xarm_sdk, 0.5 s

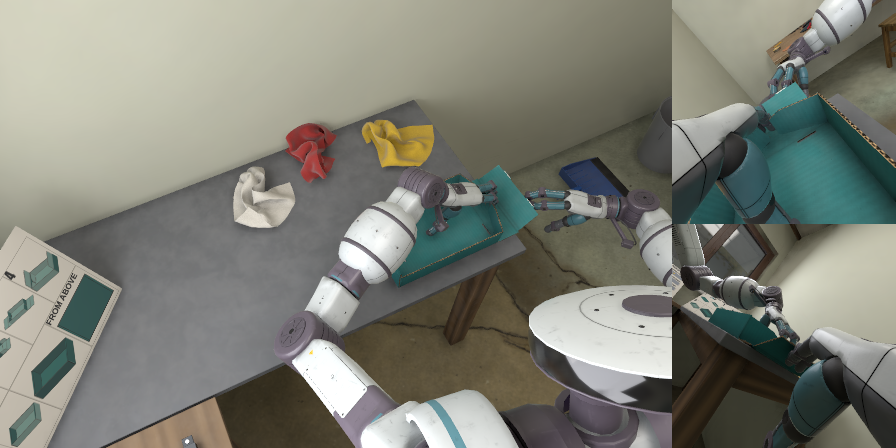R 665 -373 705, 33 69 -64, 29 58 77, 119, tips 21 -14 152, 30 130 153, 6 131 155. L 702 -152 751, 2 -11 -99, -16 98 -11, 119, tips 21 37 135, 29 -148 137, 6 -153 136. Base. Camera 47 353 2007, 51 -12 -85, -29 -96 -4
right.set_servo_cartesian([665.3, -373.2, 705.5, 130.1, -0.4, 153.8])
right.set_gripper_position(850)
right.move_thumb(21.5, -14.0, 151.7)
right.move_index(29.5, 130.3, 153.2)
right.move_middle(5.9, 130.6, 154.7)
left.set_servo_cartesian([701.8, -151.8, 750.7, -173.9, 0.0, -170.8])
left.set_gripper_position(850)
left.move_thumb(21.2, 37.4, 134.8)
left.move_index(29.4, -148.1, 137.5)
left.move_middle(5.6, -153.0, 135.5)
base.move(0.0, 0.0, 0.0)

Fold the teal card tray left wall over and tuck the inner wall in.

right.set_servo_cartesian([666.0, -373.5, 704.7, 130.1, -0.4, 153.8])
right.move_thumb(21.5, -13.2, 152.4)
right.move_index(29.5, 130.2, 153.3)
right.move_middle(6.0, 130.4, 154.7)
left.set_servo_cartesian([700.3, -144.9, 747.6, -171.7, 0.2, -171.1])
left.set_gripper_position(846)
left.move_thumb(21.4, 19.5, 146.2)
left.move_index(28.8, -139.8, 142.4)
left.move_middle(5.7, -147.5, 139.4)
base.move(0.0, -0.1, 0.0)
